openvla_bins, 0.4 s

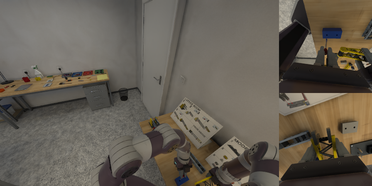R 484 591 615, 1 82 57, 25 55 -79, 59. L 278 525 600, 9 97 24, 98 -12 13, 13. Base. Camera 917, 0 -82 -57

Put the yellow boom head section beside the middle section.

125 74 101 128 161 150 135 127 61 93 134 128 126 0 128 128 128
